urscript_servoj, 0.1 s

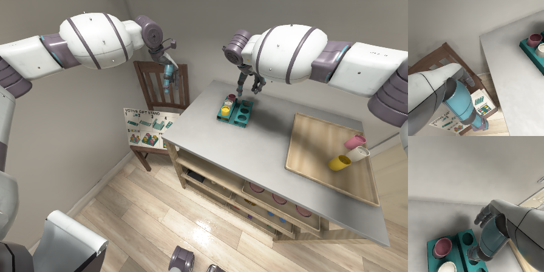R joints 120 10 -99 75 -121 96 -69, 868 50 962, 0 0 -100, 70 -71 0, 67, tips 21 15 153, 30 102 154, 5 102 154. L joints 112 66 -85 94 82 -77 39, 734 421 967, -37 -12 -92, -92 -12 38, 68, tips 22 2 154, 22 -118 154, 9 -54 93. Torso joints 431. Base. Head 22 52. Camera 208 28 1377, 57 23 -79, 38 -93 0
servoj([2.0870, 0.1785, -1.7241, 1.3139, -2.1120, 1.6695, -1.2066]) # right
rq_move(112) # right
set_thumb([0.021, 0.015, 0.153]) # right
set_index([0.030, 0.102, 0.154]) # right
set_middle([0.005, 0.102, 0.154]) # right
servoj([1.9596, 1.1497, -1.4773, 1.6481, 1.4246, -1.3398, 0.6763]) # left
rq_move(110) # left
set_thumb([0.022, 0.002, 0.154]) # left
set_index([0.022, -0.118, 0.154]) # left
set_middle([0.009, -0.054, 0.093]) # left
set_torso([0.431])
set_base([0.000, 0.000, 0.0000])
set_head([0.3846, 0.9088])

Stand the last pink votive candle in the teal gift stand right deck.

servoj([2.0978, 0.2891, -1.7329, 1.4234, -2.1141, 1.6628, -1.2154]) # right
rq_move(111) # right
set_thumb([0.021, 0.014, 0.153]) # right
rq_move(111) # left
set_base([0.000, 0.000, 0.0004])
set_head([0.3825, 0.9074])
